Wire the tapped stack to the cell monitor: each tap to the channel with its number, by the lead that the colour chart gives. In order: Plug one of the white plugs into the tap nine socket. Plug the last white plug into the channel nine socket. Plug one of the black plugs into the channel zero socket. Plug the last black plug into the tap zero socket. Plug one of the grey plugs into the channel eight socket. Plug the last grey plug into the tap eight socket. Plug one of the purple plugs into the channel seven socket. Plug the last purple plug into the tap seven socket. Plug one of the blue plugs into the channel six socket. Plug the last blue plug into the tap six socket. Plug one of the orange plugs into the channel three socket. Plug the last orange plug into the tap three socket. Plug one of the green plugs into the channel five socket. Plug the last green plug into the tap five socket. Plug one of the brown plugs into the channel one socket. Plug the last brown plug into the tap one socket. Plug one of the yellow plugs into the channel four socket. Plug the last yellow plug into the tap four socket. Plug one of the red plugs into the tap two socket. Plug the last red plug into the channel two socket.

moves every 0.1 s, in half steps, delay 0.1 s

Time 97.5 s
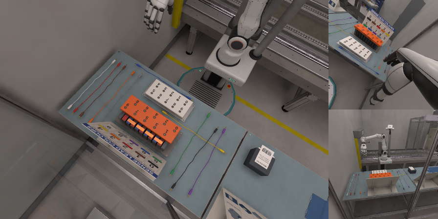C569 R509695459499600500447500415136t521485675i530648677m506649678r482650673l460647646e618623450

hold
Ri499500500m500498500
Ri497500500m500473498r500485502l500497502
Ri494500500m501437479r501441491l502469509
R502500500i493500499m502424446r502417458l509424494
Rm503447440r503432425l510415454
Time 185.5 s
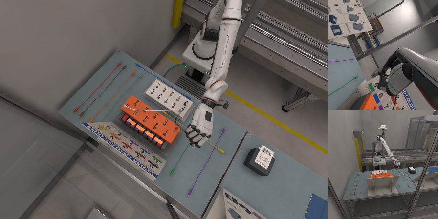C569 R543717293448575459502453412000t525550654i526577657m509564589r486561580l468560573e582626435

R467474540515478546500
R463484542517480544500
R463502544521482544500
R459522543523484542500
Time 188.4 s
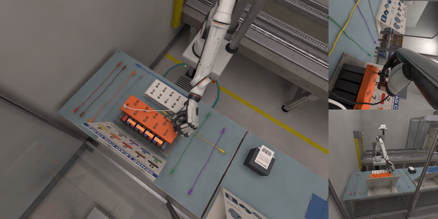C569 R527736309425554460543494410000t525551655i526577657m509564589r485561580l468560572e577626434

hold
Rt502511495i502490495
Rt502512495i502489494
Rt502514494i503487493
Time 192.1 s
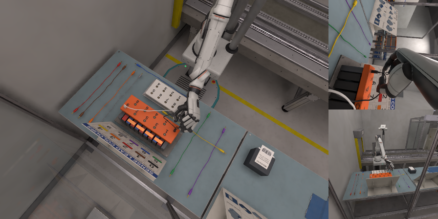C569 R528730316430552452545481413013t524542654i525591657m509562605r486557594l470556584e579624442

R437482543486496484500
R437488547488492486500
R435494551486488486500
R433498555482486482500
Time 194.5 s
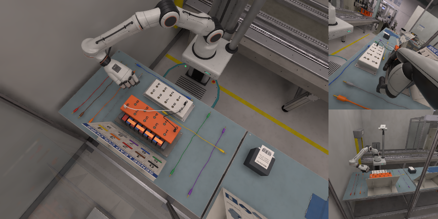C569 R464747389524597507579484441013t524542654i525591657m509562605r486557594l469556585e514663435

R497552542544490501500
R503554538534494496500
R506544526520496496500
R506530514508498498500
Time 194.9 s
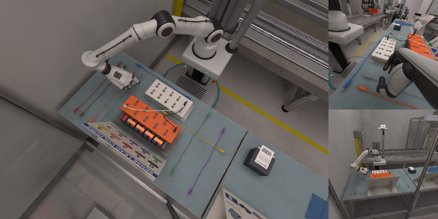C569 R464759400525590536583500444013t524542654i525591657m509562605r486557594l469556585e510674429

hold
R504502502500500500500
hold
hold
hold
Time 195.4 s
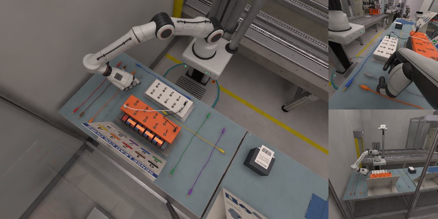C569 R464761401526589538583500444013t524542654i525591657m509562605r486557594l469556585e509676428

hold
hold
R504500498
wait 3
R506500506
R512504514502502500500
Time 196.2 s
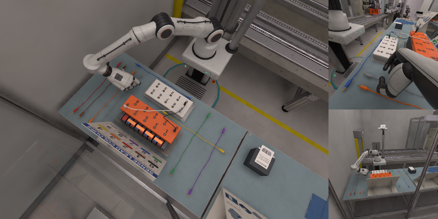C569 R464761400526589538583500444013t524542654i525591657m509562605r486557594l469556585e509676428

R520510526502506498500
R528516534504510496500
R531524540506514496500
R531532540508518494500
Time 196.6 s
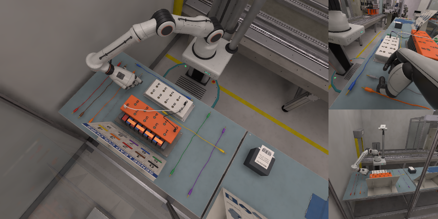C569 R468764405529588539580500441013t524542654i525591657m509562605r486557594l469556585e510672431

R524538532506518494500
R514544520506516494500
R506536508
R504524502
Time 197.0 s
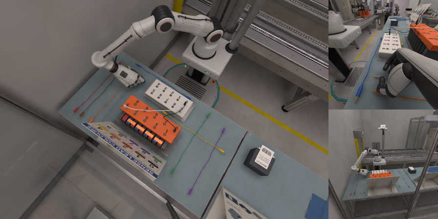C569 R473772412538584539572500431013t524542654i525591657m509562605r486557594l469556585e509672435

R502514500
R504514502t499500501
Rt497500501
Rt496500501
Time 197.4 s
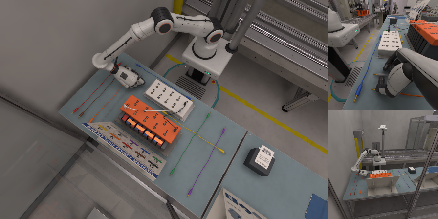C569 R473775412537584540572502430013t527543654i525591657m509562605r486557594l469556585e508674434

Rt495500501
hold
Rt494500500
R506506504
R506504504t493500500
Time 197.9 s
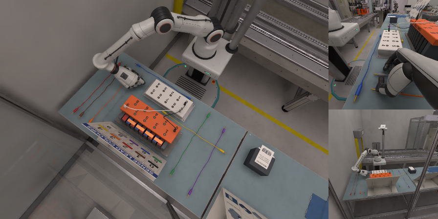C569 R473776412536584540572503430013t527543655i525591657m509562605r486557594l469556585e508673434

hold
Rt494500500
Rt494500500
hold
R504506500t493500500
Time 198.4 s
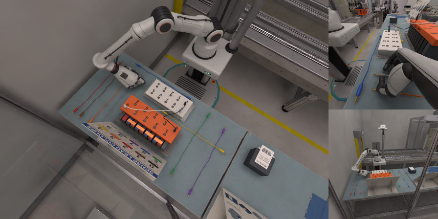C569 R473775412537584540571502430013t525543655i525591657m509562605r486557594l469556585e508673435

hold
Rt496503500i500497500
Rt499505500i501495500
hold
Rt499504500i501495500
Ri500495500
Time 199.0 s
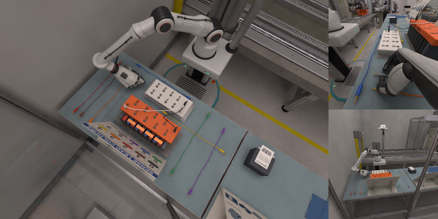C569 R473775412537584540571502430007t526547655i525587657m509562605r486557594l469556585e508673435

R506506502498500496500t497502500i500495500
Rt497503500i500495500
Rt497503500i500495500
Rt497504500i500495500
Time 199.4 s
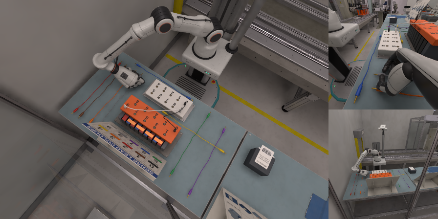C569 R473775412537584540571502430001t527550655i526581657m509562605r486557594l469556585e508673435

R504504502t497504500i501494500
Rt497500499i500498498
Rt498503498i501496497m500500498r500500497l501500498
Rt498505497i501494496m500499495r500500496l501501496
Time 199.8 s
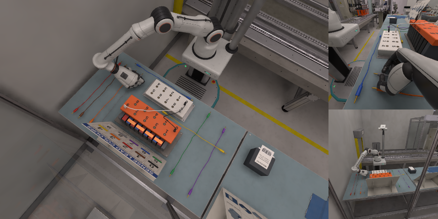C569 R473775412537584540571502430000t527551655i526579658m509562605r486557594l469556585e508673435

Rr500500496
Rt498506498i501493497m500500495r500500496l501501496
R504506502t498506497m500500495r500500496l501501497
R504508502r500501496l501501497
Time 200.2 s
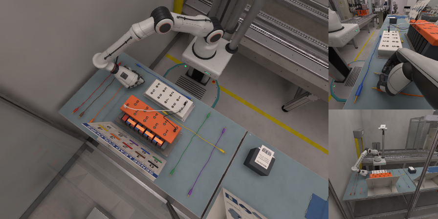C569 R473775412537584540571502430000t527551655i526578657m509561600r486557589l470557580e508673435

Rm500500496r500501496l500501497
Rm500500496r500501496l500501497
R504500502
R504490502m500501496r500501496l500501497
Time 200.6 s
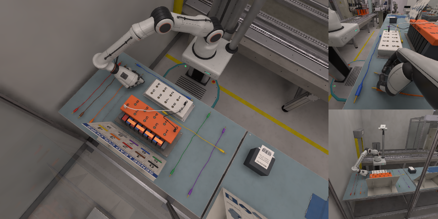C569 R473776412537584540571502430000t528551655i526578657m509561594r486558584l470558576e508673435

R504480502
R502472502t499506498i501494497m500502498r499502498l500501498
R502470502t500504499i501496498r499502499
R502472500t500503499i501497498m500501502r499501501l501499501
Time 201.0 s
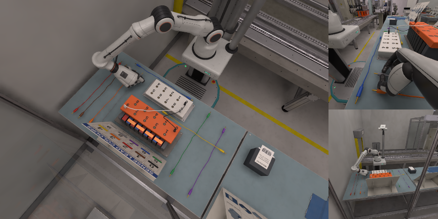C569 R474772412538584539571500430000t525551655i526578657m510563590r486559580l469559573e509672435

R504482500m500500503r500500503l501498502
Rm500499504l501498503
Rr500500502
hold
